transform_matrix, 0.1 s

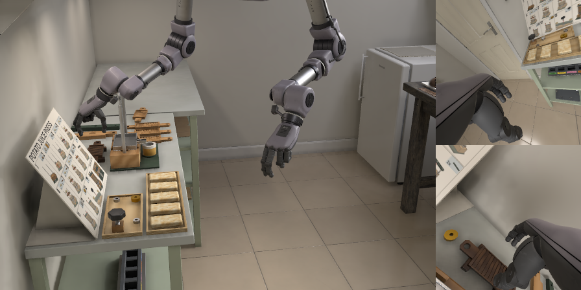R 365 -444 115, -10 -11 -99, 75 -66 -1, 68, tips 15 5 124, 24 88 125, 5 88 126, -11 40 66, -27 37 59. L 291 310 132, 0 0 -100, -100 1 0, 60, tips 15 -9 125, 24 -84 125, 5 -84 125, -11 -40 66, -27 -37 60. Base. Camera 1467 1002 757, -73 -57 -37, -61 80 -2
right matrix: 0.649 0.753 -0.104 0.365 0.746 -0.658 -0.105 -0.444 -0.148 -0.009 -0.989 0.115; gripper: 0.068; thumb: 0.015 0.005 0.124; index: 0.024 0.088 0.125; middle: 0.005 0.088 0.126; ring: -0.011 0.040 0.066; little: -0.027 0.037 0.059
left matrix: -0.012 -1.000 0.003 0.291 -1.000 0.012 -0.002 0.310 0.002 -0.003 -1.000 0.132; gripper: 0.060; thumb: 0.015 -0.009 0.125; index: 0.024 -0.084 0.125; middle: 0.005 -0.084 0.125; ring: -0.011 -0.040 0.066; little: -0.027 -0.037 0.060
base: 0.000 0.000 0.000

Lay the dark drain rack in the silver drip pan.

right matrix: 0.685 0.720 -0.109 0.365 0.711 -0.694 -0.114 -0.442 -0.158 0.000 -0.987 0.095; index: 0.025 0.089 0.125
left matrix: -0.012 -1.000 0.003 0.291 -1.000 0.012 -0.003 0.310 0.003 -0.003 -1.000 0.132; gripper: 0.059; middle: 0.005 -0.084 0.124; ring: -0.011 -0.040 0.067; little: -0.027 -0.038 0.060
